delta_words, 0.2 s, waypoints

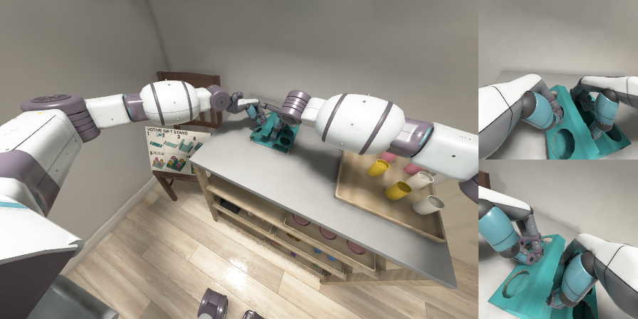R 175 514 571, -16 98 7, 44 0 90, 49, tips 22 10 153, 22 105 155, 9 54 91. L 113 491 600, 60 74 -30, -45 0 -89, 0, tips 20 -53 153, 25 -65 155, 9 -56 78. Base. Head 22 52. Camera 1376, 0 79 62, 100 0 0

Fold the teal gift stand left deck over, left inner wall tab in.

R right 1 down 12 tipaway 0 open 2t500499500i500502500m500500500 L right 8 down 8 near 1 tipaway 0t504481492i504520491m500501503 B500500500 E499500
